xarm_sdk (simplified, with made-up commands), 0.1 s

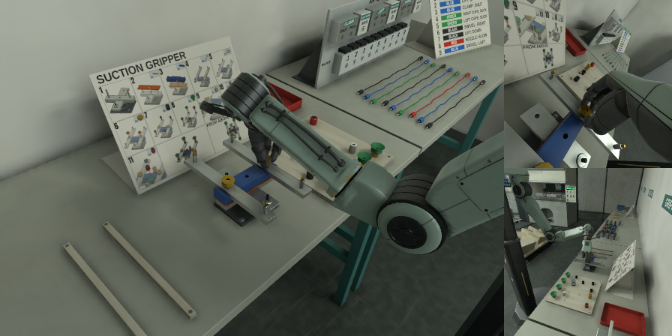R 277 -533 102, -6 -1 -100, -78 -62 5, 14, tips 10 40 146, 32 75 150, 8 72 147, -14 52 67. Base. Camera 611 143 669, -32 -71 -62, -93 36 6
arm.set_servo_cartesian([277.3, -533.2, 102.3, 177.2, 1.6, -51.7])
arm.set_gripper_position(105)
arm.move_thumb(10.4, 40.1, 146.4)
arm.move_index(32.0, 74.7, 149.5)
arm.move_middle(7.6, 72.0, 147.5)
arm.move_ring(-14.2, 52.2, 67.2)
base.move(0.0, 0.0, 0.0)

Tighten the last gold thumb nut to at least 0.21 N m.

arm.set_servo_cartesian([277.3, -533.3, 102.1, 177.2, 1.6, -51.7])
arm.set_gripper_position(0)
arm.move_thumb(34.0, 68.9, 134.5)
arm.move_index(27.7, 57.1, 142.8)
arm.move_middle(7.7, 63.6, 144.0)
arm.move_ring(-14.3, 52.3, 67.2)
